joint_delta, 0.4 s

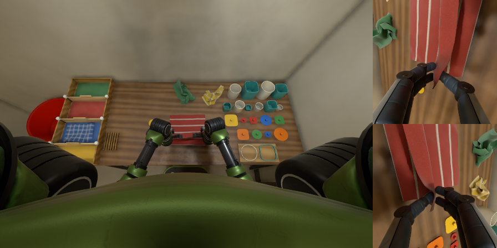R joints -20 -18 107 9 -99 18, 370 -106 108, 47 10 -88, 88 -2 47, 0, tips 0 -8 147, 12 9 149, -12 6 148. L joints -23 -18 108 10 -99 22, 361 93 111, 46 -10 -88, -89 -3 -46, 0, tips 0 6 147, 12 -6 148, -12 -6 147. Torso joints 806. Base. Head 0 69. Camera 87 0 986, 36 0 -93, 0 -100 0

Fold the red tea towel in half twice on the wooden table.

R554651329502457451500t500510495i500491496m500492497 L558639341501462446500t500490496i500509497m500507497 B500500500 E500500
